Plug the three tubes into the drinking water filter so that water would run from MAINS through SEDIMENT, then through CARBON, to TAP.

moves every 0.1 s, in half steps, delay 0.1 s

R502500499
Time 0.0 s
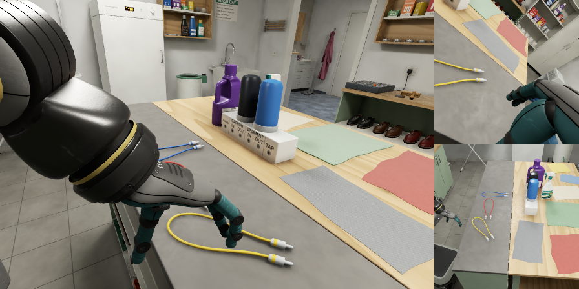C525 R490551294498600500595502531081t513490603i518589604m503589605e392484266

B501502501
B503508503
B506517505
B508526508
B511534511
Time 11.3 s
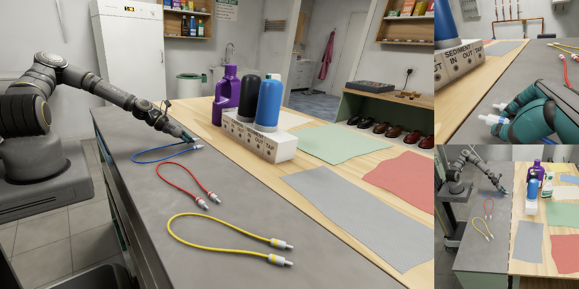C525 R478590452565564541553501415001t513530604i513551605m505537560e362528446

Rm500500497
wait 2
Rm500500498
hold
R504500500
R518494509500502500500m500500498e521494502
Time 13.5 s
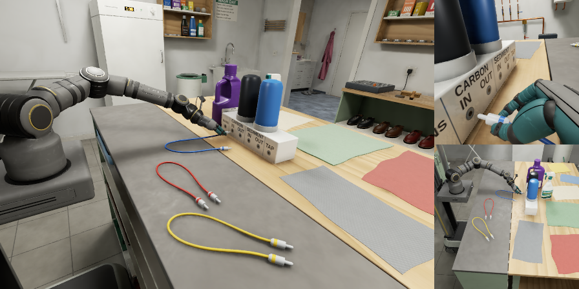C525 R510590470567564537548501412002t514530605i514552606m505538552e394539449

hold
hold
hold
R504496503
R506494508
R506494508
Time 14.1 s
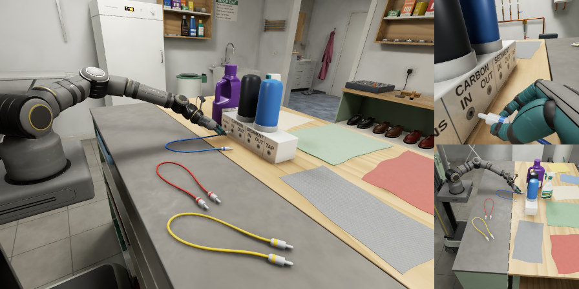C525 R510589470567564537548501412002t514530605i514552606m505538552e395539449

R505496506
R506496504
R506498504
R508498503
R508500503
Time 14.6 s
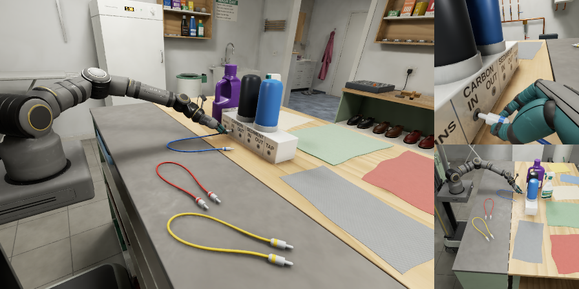C525 R512589472567564537548501412002t514530605i514552606m505538552e396540448

R510498502500498500500
R509496500500494500500
R509494500500492500500
R508494498500492500500
R507496501
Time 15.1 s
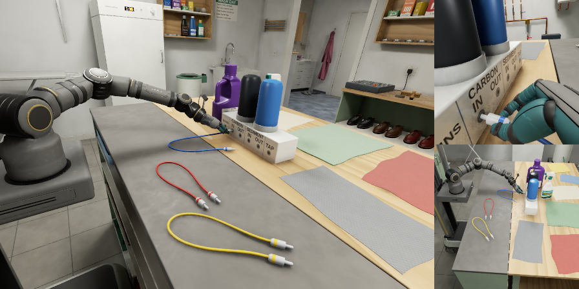C525 R513588473566564539550501413002t514530605i513552605m505538552e398540448

R507498501t502514495i502486495
Rt502517494i502483494
Rt503519492i503481492
Rt503521491i504479491
Rt504523489i505477489
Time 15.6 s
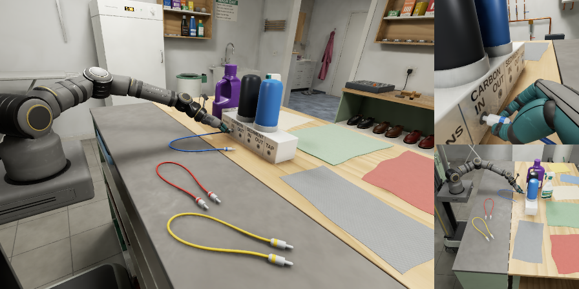C525 R514588473566564540552501414001t513531604i513552605m505538552e398539448

Rt504524489i505476489
Rt503524489
R504502500
R505502502
R509502504
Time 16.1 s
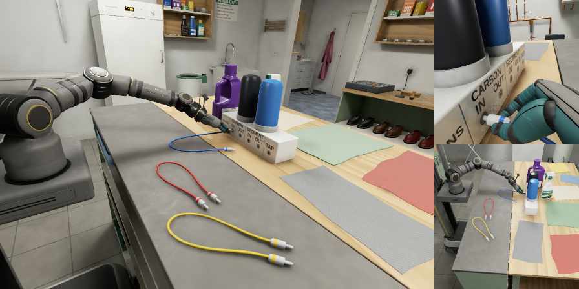C525 R514588473566564540552501414001t514531604i513551605m505538552e398539448

R510502506
R513502507
R513500507
R513500507
R514500509
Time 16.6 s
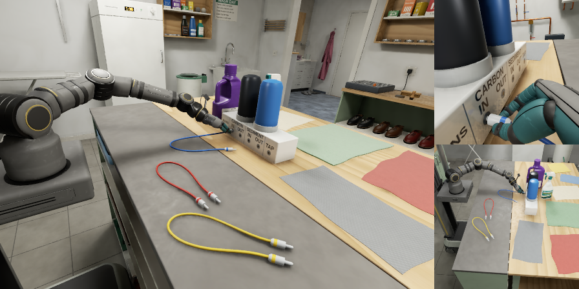C525 R515588474566564540551501414001t513531604i513552605m505538552e400540447

R515502508
R515502508
hold
hold
hold
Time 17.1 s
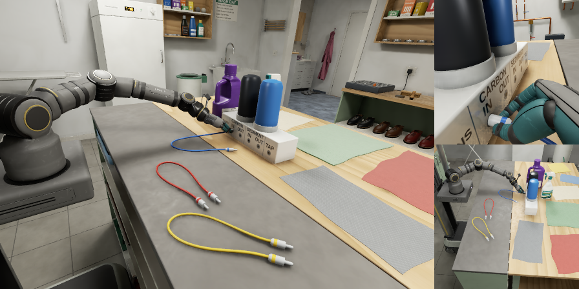C525 R517588474566564540551501414001t512531604i513552605m505538552e402541447

R505502502
R502502499
R499502498
R498502496
hold
hold
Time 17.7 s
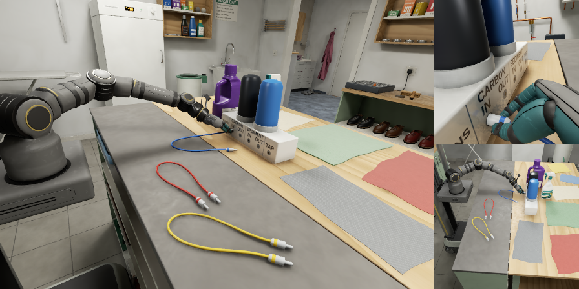C525 R516588474566564540552501414001t514531604i513551605m505538552e401541447

R501500497t503518492i503483493
Rt503511496i502489497
Rt502511496
Rt501509497i501492497
R504500498t500503499i500497499
R504500500t499500500i500500499
Rt500499500i500501500
Rt500499500i500502500
Rt501498500i500502500
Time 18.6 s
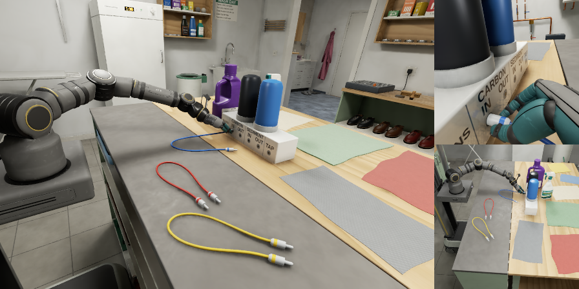C525 R516588474566564540552501414005t514528605i513554605m505538552e401541447

R499496498t500493500i500505500m500500501
R488482490t500491500i500506500m500500502
R475466481t499493500i500503500m500499507
R465454471500504500500i500501500m500499507e457450504
R461450459500508500500t499499500m500499506e454448501
R465454444500520500500m500500504e460458500
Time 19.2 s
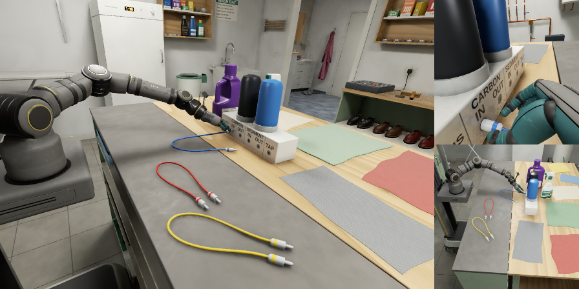C525 R513584472566564540551501414015t513520605i513559605m505537558e396536448

R471462430500530500500m500500502
R475482421500540500500m500500502
R477500415500544500500
R479526414500544500500
R481540420500540500500
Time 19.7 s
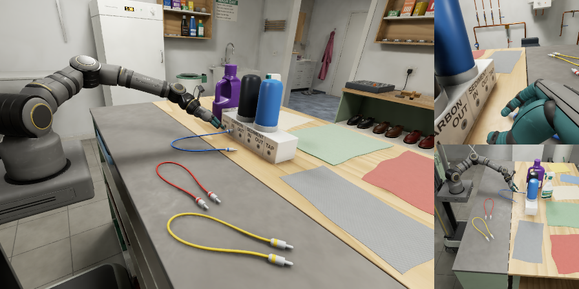C525 R507577457573563525532501405015t513520605i513559605m506536562e389531448

R486546433498534501500
R490538449498526501500
R494524467
R498512483500508500500
hold
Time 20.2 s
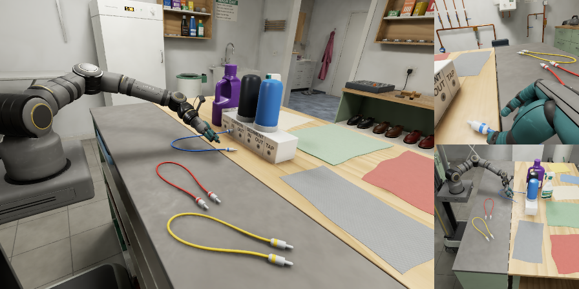C525 R503585443577564508509501400015t513520605i513559605m506536562e390537449

hold
hold
R518508500501504502500
R536518500501508502500
R547528500501512502500
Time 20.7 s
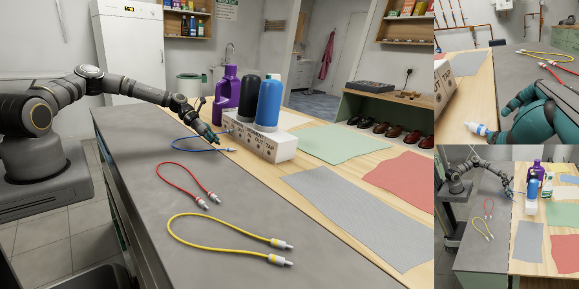C525 R504586442577564506507501400015t513520605i513559605m506536562e391537449

R546530499499512503500
R535526498
R526524498500504500500
R519522497
R515520499e523510493
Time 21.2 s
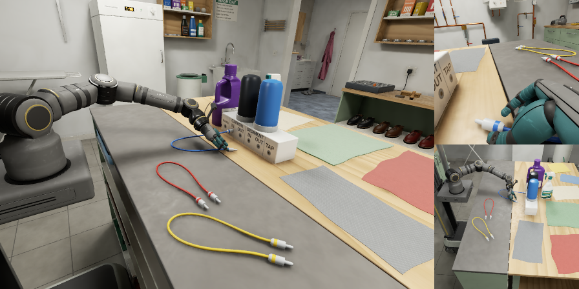C525 R513592442576564500500501400015t513520605i513559605m506536562e402544447

R511514499
R506508499
hold
R502504499
hold
Rt499505500i500496500
hold
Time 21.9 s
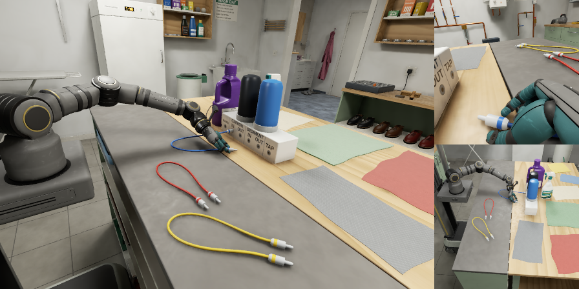C525 R514594442577564501500501400015t514520605i513559605m506536562e405545446

Rt499506500i500495500
Rt499505500i500495500
Rt499505500i500494500
Rt499505500i500494500
Rt499506499i500493499
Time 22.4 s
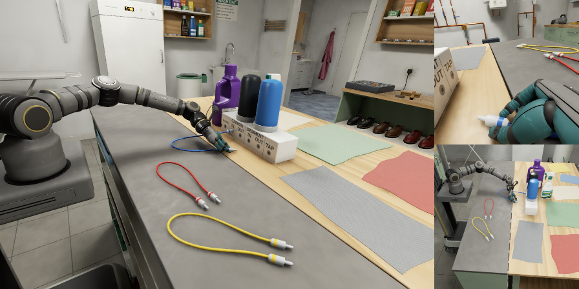C525 R514594442577564500500501400006t514527605i513554606m505536562e405546446

Rt498506499i500492499
R502498499t499506498i500491498
R502486499t500515494i502483493m500500498
R502474499t502523489i504475488m500500497
R502464499t502522490i504477489
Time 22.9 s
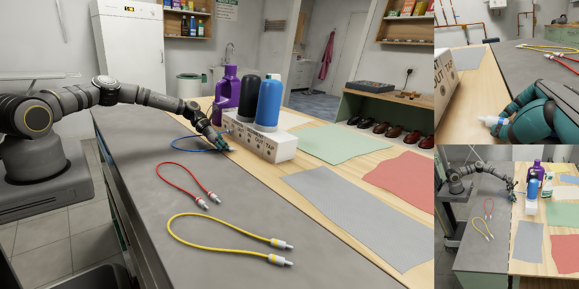C525 R514593442577564501500501400002t513529605i513551606m506537562e405545446

R499468498t501515495i502486495m500500497
Rt501511497i501488496m500500497
hold
R502498499i502488496m500500497
Rt501512496
